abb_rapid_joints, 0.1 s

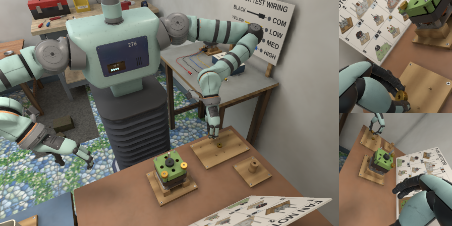R joints 42 86 -27 121 122 -70 3, 423 -252 212, 0 0 -100, 51 86 0, 65, tips 12 1 104, 20 78 105, 5 79 105. L joints 57 77 -72 137 51 -72 95, 402 205 75, 0 0 -100, -97 25 0, 14, tips 13 -23 105, 20 -50 105, 6 -50 106. Torso joints 243. Base. Camera 833 -146 664, -69 30 -66, 43 90 -5
T_ROB_R: MoveAbsJ [41.9,86.1,-26.5,121.3,122.0,-70.3,2.8], vmax, fine, tool0;
T_ROB_R: g_MoveTo 64.7;
T_ROB_R: Set_thumb [12.2,1.1,103.9];
T_ROB_R: Set_index [20.2,78.3,105.3];
T_ROB_R: Set_middle [5.0,78.5,104.9];
T_ROB_L: MoveAbsJ [56.6,77.1,-72.0,137.3,51.3,-72.0,94.9], vmax, fine, tool0;
T_ROB_L: g_MoveTo 14.3;
T_ROB_L: Set_thumb [13.1,-23.2,104.8];
T_ROB_L: Set_index [19.9,-49.9,104.9];
T_ROB_L: Set_middle [5.6,-50.4,105.8];
Set_torso [243.0];
Set_base [0.0,0.0,0.0];

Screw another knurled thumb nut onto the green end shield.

T_ROB_R: MoveAbsJ [41.9,86.0,-26.6,121.2,122.0,-70.3,2.8], vmax, fine, tool0;
T_ROB_R: g_MoveTo 64.8;
T_ROB_R: Set_thumb [12.2,1.0,103.9];
T_ROB_R: Set_index [20.2,78.8,105.3];
T_ROB_R: Set_middle [5.0,78.4,104.9];
T_ROB_L: MoveAbsJ [62.4,71.5,-70.7,138.6,60.1,-85.1,104.6], vmax, fine, tool0;
T_ROB_L: g_MoveTo 0.0;
T_ROB_L: Set_thumb [13.9,-32.3,102.8];
T_ROB_L: Set_index [19.2,-46.3,103.7];
T_ROB_L: Set_middle [5.2,-46.5,104.6];
